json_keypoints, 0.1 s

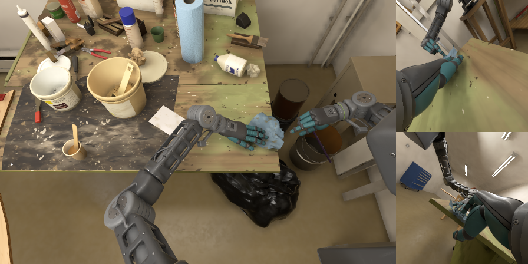R 485 -170 820, -6 67 -74, -9 73 68, 35, tips 15 12 124, 15 81 126, 6 43 74, -10 41 66. L 503 49 770, 8 -16 -98, 24 96 -14, 32, tips 56 -104 74, 28 -145 94, 3 -156 99, -18 -145 97. Base. Camera 145 215 1587, 46 -3 -89, -13 -99 -4
{"right": {"points": [492.4, -250.4, 908.2, 487.4, -189.9, 801.1, 482.4, -149.5, 838.2], "thumb": [14.9, 12.3, 124.4], "index": [14.9, 81.3, 125.7], "middle": [6.2, 43.4, 74.1], "ring": [-10.0, 40.5, 66.2]}, "left": {"points": [493.3, 68.4, 887.6, 509.0, 73.9, 766.0, 496.6, 24.2, 773.1], "thumb": [55.9, -103.8, 74.4], "index": [28.1, -145.3, 94.1], "middle": [3.3, -155.8, 98.7], "ring": [-17.8, -144.6, 96.9]}, "base": [0.0, 0.0, 0.000]}

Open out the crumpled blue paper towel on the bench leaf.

{"right": {"points": [492.7, -241.6, 906.7, 486.5, -180.5, 800.0, 481.4, -140.4, 837.5], "thumb": [14.5, 12.2, 124.4], "index": [14.8, 81.2, 125.8], "middle": [6.2, 43.7, 73.8], "ring": [-10.0, 40.7, 65.7]}, "left": {"points": [487.4, 60.6, 871.0, 501.6, 71.0, 750.9, 492.5, 35.7, 752.3], "thumb": [55.9, -103.8, 74.5], "index": [25.9, -137.7, 102.7], "middle": [11.3, -125.8, 123.7], "ring": [-17.9, -144.4, 97.1]}, "base": [-0.1, 0.1, 0.000]}
